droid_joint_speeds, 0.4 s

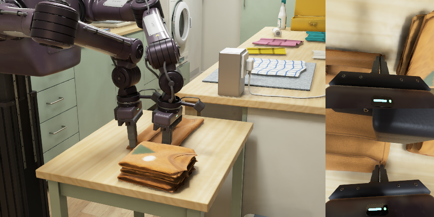R joints 93 24 -111 110 -71 -8 164, 404 -66 17, 7 -1 -100, 19 -98 2, 3. L joints 92 -11 -115 54 -71 19 -23, 513 -70 17, -7 0 -100, 0 -100 0, 2. Torso joints 707. Base. Camera 914 -1089 494, -36 88 -31, 93 37 -1

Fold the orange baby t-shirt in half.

[0.02, 0.00, 0.01, 0.02, -0.03, 0.02, 0.01, 1.00, 0.02, 0.01, 0.02, 0.02, -0.01, 0.00, 0.01, 1.00, 0.000, 0.000, 0.000, 0.000]
